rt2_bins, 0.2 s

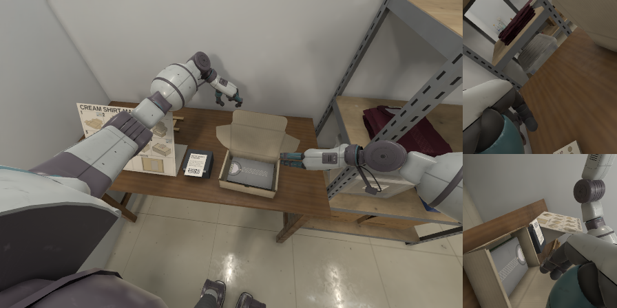R 554 -95 192, 52 30 -80, -37 92 11, 115, tips 22 -10 153, 30 125 155, 6 125 154. L 830 287 140, 23 -5 -97, -10 99 -8, 36, tips 22 -19 142, 23 -97 144, 8 -54 93. Base. Camera 104 24 755, 56 20 -80, 33 -94 0

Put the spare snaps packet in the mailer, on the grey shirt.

0 128 128 128 128 128 128 10 128 128 128 128 128 128 128 128 128 143 113 99 130 125 107 177 128 128 128 128 128 128 128 128 128 128 128 128
